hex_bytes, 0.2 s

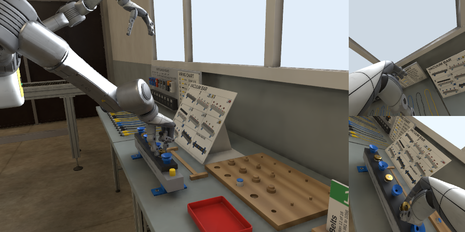R -59 319 815, 0 100 0, 62 0 78, 12, tips 15 30 134, 16 68 135, 7 48 67, -11 47 60. L -159 -91 1338, 0 100 0, -84 0 -54, 104, tips 9 10 133, 25 -112 135, 6 -113 135, -11 -113 131. Camera 415, -1 24 97, 100 5 0

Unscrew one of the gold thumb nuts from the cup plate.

7FD7FA7FB8097FC5FCFFF8008008007FE80D8028008008008008008007F9802800800800800000800800800800800800800800800800800800
